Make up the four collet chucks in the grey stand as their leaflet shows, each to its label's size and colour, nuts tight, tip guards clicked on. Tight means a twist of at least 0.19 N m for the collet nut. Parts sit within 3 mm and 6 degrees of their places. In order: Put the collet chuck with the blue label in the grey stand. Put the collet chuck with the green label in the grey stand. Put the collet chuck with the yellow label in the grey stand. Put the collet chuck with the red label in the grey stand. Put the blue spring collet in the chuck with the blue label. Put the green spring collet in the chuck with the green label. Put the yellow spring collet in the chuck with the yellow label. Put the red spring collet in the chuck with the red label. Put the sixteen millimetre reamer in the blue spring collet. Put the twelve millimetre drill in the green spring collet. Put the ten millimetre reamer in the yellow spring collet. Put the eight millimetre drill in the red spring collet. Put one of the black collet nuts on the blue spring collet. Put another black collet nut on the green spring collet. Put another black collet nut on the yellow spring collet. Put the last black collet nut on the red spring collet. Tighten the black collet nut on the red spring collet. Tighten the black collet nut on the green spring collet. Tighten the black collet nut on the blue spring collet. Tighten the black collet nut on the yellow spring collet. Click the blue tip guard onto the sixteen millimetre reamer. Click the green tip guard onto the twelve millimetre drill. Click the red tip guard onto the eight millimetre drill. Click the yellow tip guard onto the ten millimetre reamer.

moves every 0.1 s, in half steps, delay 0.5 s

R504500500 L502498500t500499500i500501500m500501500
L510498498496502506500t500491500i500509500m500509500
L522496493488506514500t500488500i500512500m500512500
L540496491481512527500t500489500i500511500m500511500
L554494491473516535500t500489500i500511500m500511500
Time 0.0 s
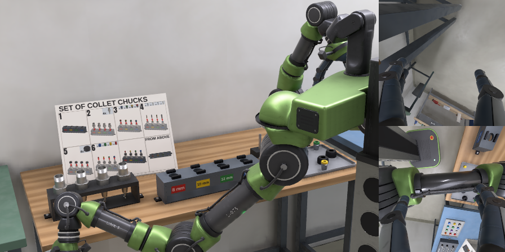C520 R615620665500600500435500576126t500425646i512574647m488574647e584643704 L396730571452588503556533424126t500575645i512426647m488426647e494701570

L566494492467520543500t500489500i500511500m500511500
L572490492463522547500t500489500i500511500m500511500
L576490492463524547500t500489500i500511500m500511500
L576486494463526547500t500489500i500511500m500511500
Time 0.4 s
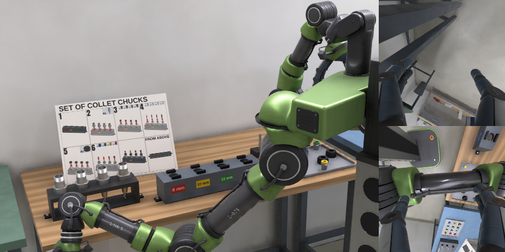C520 R615620665500600500435501576126t500425646i512574647m488574647e584643704 L398730570449586501553533422112t500565646i512436647m488436647e496703570

L570486494467524541500t500489500i500511500m500511500
L560488496471522537500t500489500i500511500m500511500
L544490497479516527500t500489500i500512500m500512500
Lt500499500i500501500m500501500
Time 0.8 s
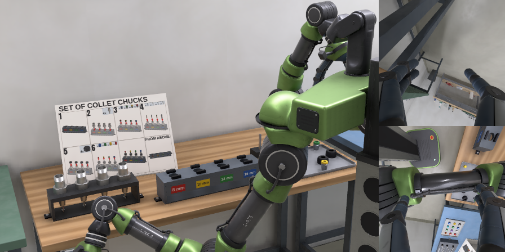C520 R615620665500600500435501576126t500425646i512574647m488574647e584643704 L407728569430571494537529411086t500552646i512449647m488449647e514715570

L512496500t500490498i500508499m500508499
Lt500495500i500505500m500505500
Lt500491498i500508499m500508499
Lt500481494i500516496m500516496
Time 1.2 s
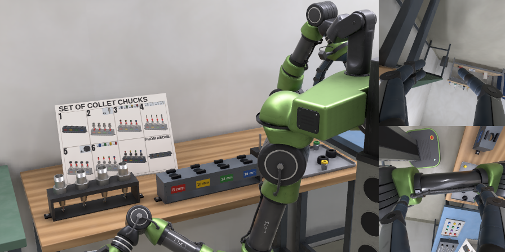C520 R615620665500600500435501576126t500425646i512574647m488574647e583643704 L417726568415553493519518403060t500539646i512462647m488462647e536724566

Lt500501500i500501500m500501500
Lt500505502
L502498498t500510503i500493502m500493502
hold
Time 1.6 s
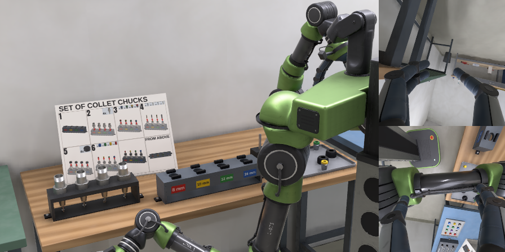C520 R615620665500600500435501576126t500425646i512574647m488574647e584643704 L419726568413549494516515402044t500531645i512469647m488469647e543725564

hold
Li500499500m500499500
hold
hold
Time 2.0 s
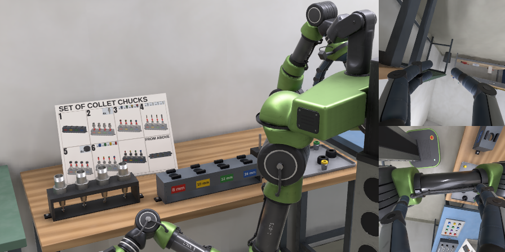C520 R615620665500600500435501576126t500425646i512574647m488574647e584643704 L419726568413549494516515402038t500528645i512473646m488473646e543725564

R502498498
R502492498e500496500 L502492500e500494500
R502482498e500486500 L502482500e500484500
R502470498e500472500 L502468500e500470500
R502458500e500460500 L502454498e500458500
R502444500e500448500 L502442498e498450502
R502436500e500438502 L502434498e496446502
R504434498e500436502 L502434500e496444502
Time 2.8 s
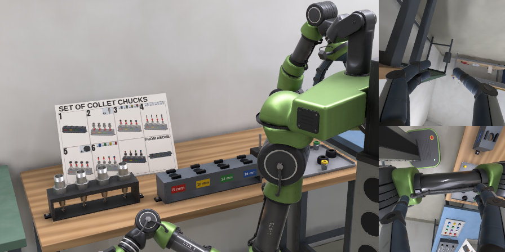C520 R615619665500600500435501576126t500425646i512574647m488574647e583643704 L419725568413549494516515402042t500530645i512471647m488471647e543725564

R504438498e500442500 L502438500e498444502
R504442498e500446500 L502440500e498444502
R502444498e500448500 L502442500e498444500
R502446500e500450500 L502444498e500444500
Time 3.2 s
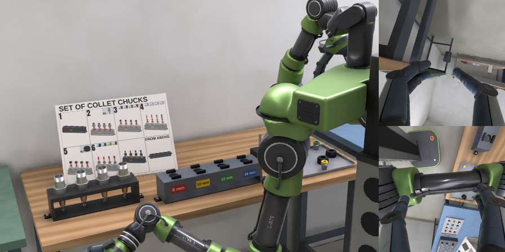C520 R615613665500600500435501576126t500425646i512574647m488574647e583637704 L420719568413549494516515402042t500530645i512471647m488471647e543720564

R502446500e500448500 L502444498e500444500
R502444500e500446500 L502442498e498444500
R502444498e500448500 L502444500e498444500
R502444498e500446500 L502442500e498444502
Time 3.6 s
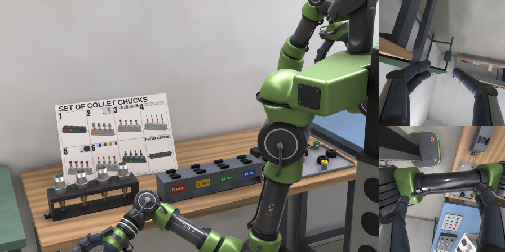C520 R615603665500600500435501576126t500425646i512574647m488574647e583626704 L420709568413549494516515402042t500530645i512471647m488471647e542710565

R504444498e500446500 L502442500e498444500
R504444498e500446500 L502442498e498444500
R504444498e500448500 L502444498e498444500
R502446498e500450500 L502446498e500444500
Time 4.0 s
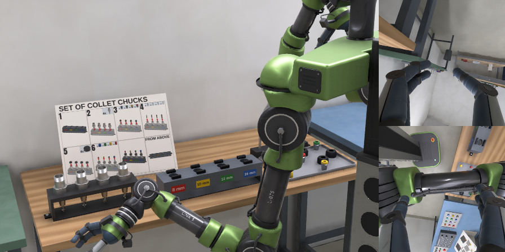C520 R615594665500600500435501576126t500425646i512574647m488574647e583617704 L420700568413549494516515402042t500530645i512471647m488471647e542701565

R502444498e500448500 L502444500e498444500
R502446500e500450500 L502444500e498444500
R502446500e502448500 L502444500e498444502
R504448500e502450500 L502446500e500444500
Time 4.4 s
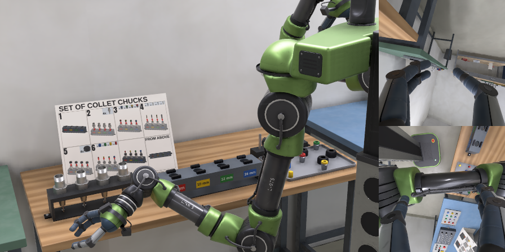C520 R615585665500600500435501576126t500425646i512574647m488574647e583608704 L420691568413549494516515402042t500530645i512471647m488471647e542692565

R504454498e502456500 L502452500e502444500
R504464498e502466498 L502462498e502452500
R502476498 L502476498e502468500
hold
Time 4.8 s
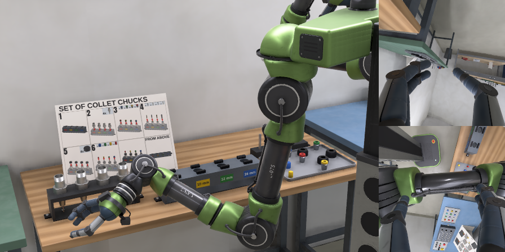C520 R615576665500600500435501576126t500425646i512574647m488574647e583599704 L420682568413549494516515402042t500530645i512471647m488471647e542683565

hold
hold
hold
hold
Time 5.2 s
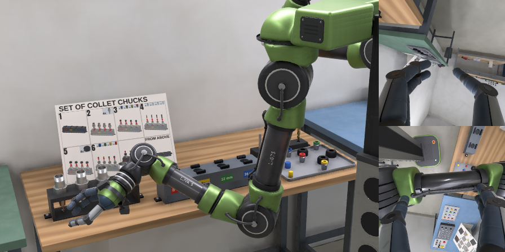C520 R615568665500600500435501576126t500425646i512574647m488574647e584592704 L420674568413549494516515402042t500530645i512471647m488471647e543675564

L502496500
R504492498e502496500 L502490500e498494502
R504482500e502486500 L502480500e498484502
R504470500e502472500 L502468498e498470500
R504456498e500460500 L502454498e498458500
R504444498e500446500 L502442498e496450502
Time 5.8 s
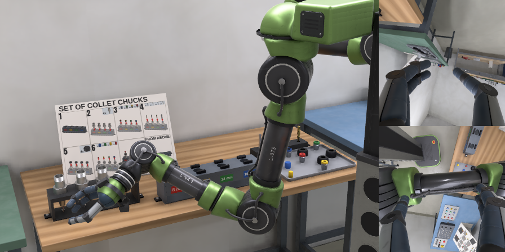C520 R615567665500600500435501576126t500425646i512574647m488574647e583590704 L420673568413549494516515402042t500530645i512471647m488471647e543673564

R502434498e498438500 L502434500e494446502
R502438498e500440500 L502436500e496444502
R502438498e500442500 L502438500e496444502
R502442498e500444500 L502440498e498444502
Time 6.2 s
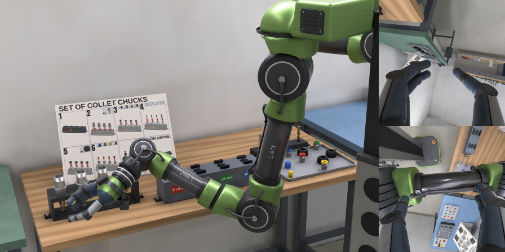C520 R615565665500600500435501576126t500425646i512574647m488574647e583588704 L420671568413549494516515402042t500530645i512471647m488471647e543671564

R504444500e500448500 L502444498e498444500
R504444500e500448500 L502444498e498444500
R504444498e500448500 L502442500e498444500
R502446498e500448500 L502442500e498444500
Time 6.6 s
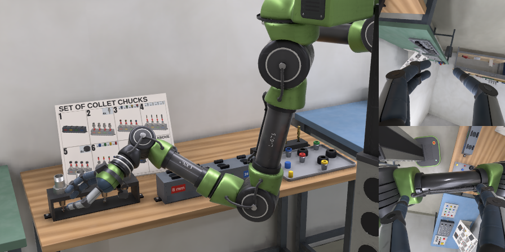C520 R615555665500600500435500576126t500425646i512574647m488574647e583578704 L420661568413549494516515402042t500530645i512471647m488471647e542662565

R502444498e500448500 L502442500e498444502
R502444498e500446500 L502442498e498444500
R504444498e500448500 L502444498e500444500
R504442498e500446500 L502442498e498444500
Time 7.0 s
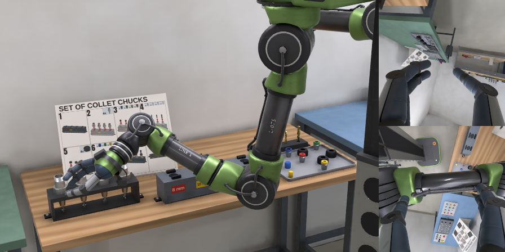C520 R615546665500600500435501576126t500425646i512574647m488574647e583569704 L419652568413549494516515402042t500530645i512471647m488471647e542653565

R504444498e502446500 L504442498e498444500
R504444500e502448500 L504444500e500444500
R504444500e500448500 L502442500e498444502
R502446500e500448500 L502444500e498444502
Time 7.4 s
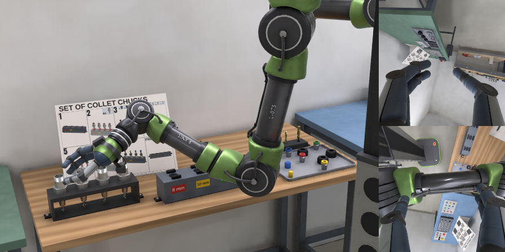C520 R615537665500600500435501576126t500425646i512574647m488574647e583560704 L419643568413549494516515402042t500530645i512471647m488471647e542644565

R502446498e500448500 L502444498e498444502
R502446498e500450500 L502446498e500444500
R504452498e500456500 L502452498e502444500
R504462498e502466500 L502462498e502452500
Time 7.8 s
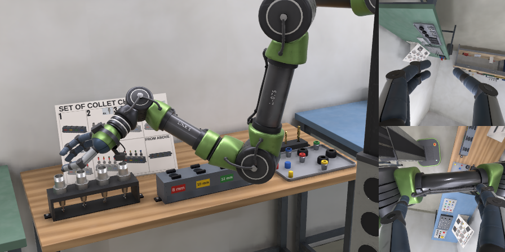C520 R615528665500600500435501576126t500425646i512574647m488574647e583551704 L420634568413549494516515402042t500530645i512471647m488471647e542635565

L504476500e502468500
hold
L502494500
hold
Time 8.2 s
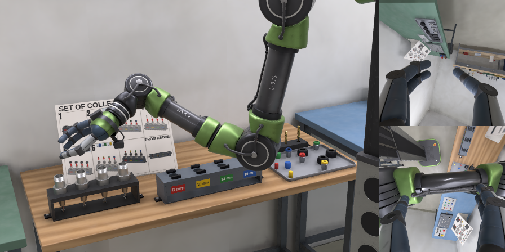C520 R615519665500600500435501576126t500425646i512574647m488574647e583542704 L419625568413549494516515402042t500530645i512471647m488471647e542626564

hold
hold
hold
R510508510504484482500t500505500i500495500m500495500 L506504504508494502500
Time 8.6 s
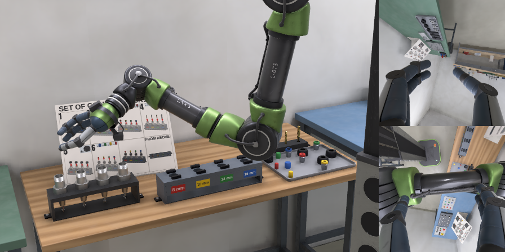C520 R615515665500600500435501576126t500425646i512574647m488574647e583538704 L420621568413549494516515402042t500530645i512471647m488471647e543620564

R515520524507464464500t500512500i500488500m500488500 L508514512516488504500
R513538546510444442500i500489500m500489500 L513528522528478503500
R506552566516432430500t500511499i500490499m500490499 L515538530536472503500
R496568586522426423500t500511499i500490499m500490499 L519546538544466505500
R491580604526420421500t500511500i500489500m500489500 L523552545550462505500
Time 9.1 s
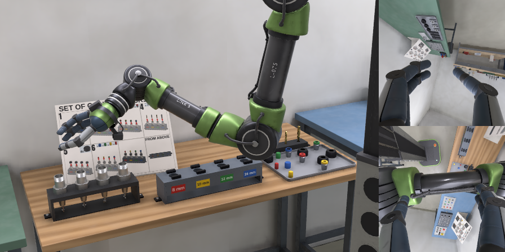C520 R615515665500600500435501576126t500425646i512574647m488574647e583538704 L419620568413549494516515402042t500530645i512471647m488471647e543620564

R487592616526418421500t500512500i500488500m500488500 L529556551554458503500
R483600624528416421500t500513500i500487500m500487500 L534558559556454503500
R479608627528416421500t500512500i500488500m500488500 L538560565556452499500
R475612627528414423500t500512500i500488500m500488500 L538562569558450496500
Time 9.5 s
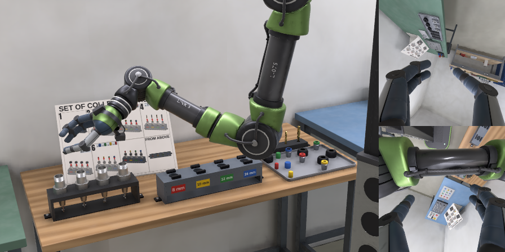C520 R618519671525597507420516558106t500438646i512561647m488561647e574551692 L421624571413548491525528407042t500530645i512471647m488471647e542620565

R469616623526414423500t500512500i500488500m500488500 L540564571558448494500
R465620617524412423500t500503500i500498500m500498500 L542564573558446490500
R461626609520410425500t500513498i500490499m500490499 L546562577558444488500
R457634601516408426500t500502500i500498500m500498500 L548558579558444484500
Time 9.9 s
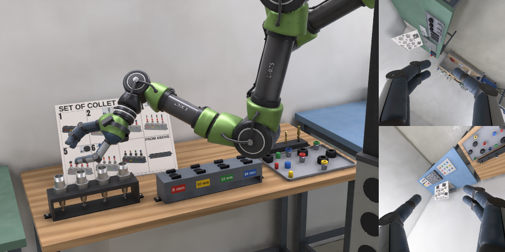C520 R616533690554575537416548525077t500452645i512547647m488547647e578585670 L424633579414549485543553427043t500530645i512471647m488471647e542620567

R452642589512408426500t500512497i500490498m500490498 L550556581556442481500
R448648577506410428500t500499501i500499501m500499501 L550550581553442479500
R444654561498414430500t500507499i500494499m500494499 L552548583551440475500
R441658548492416430500t500496502i500502501m500502501 L550544581551438473500
